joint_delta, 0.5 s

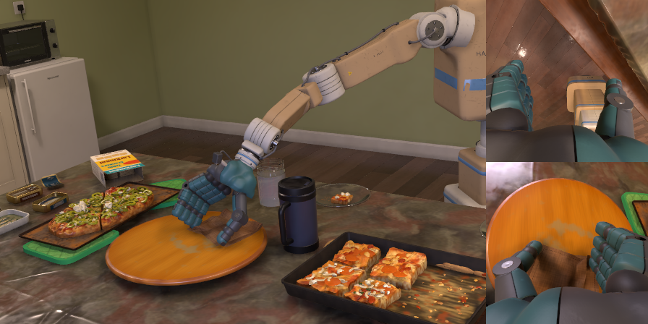R joints 8 71 47 -135 41 -67, 416 -971 74, 33 -64 -69, -77 -60 19, 104, tips 0 -65 180, 43 64 183, 14 64 183, -14 64 183, -43 64 183. L joints 54 16 65 18 -116 100, 652 241 94, -2 0 -100, 0 -100 0, 156, tips 0 97 180, 43 -93 183, 14 -93 183, -14 -93 183, -43 -93 183. Torso joints 440. Camera 1952 -1021 728, -95 10 -31, 13 99 -9

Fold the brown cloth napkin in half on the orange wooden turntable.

R498499500505496500499t500499500i500500500m500500500r500500500l500496501
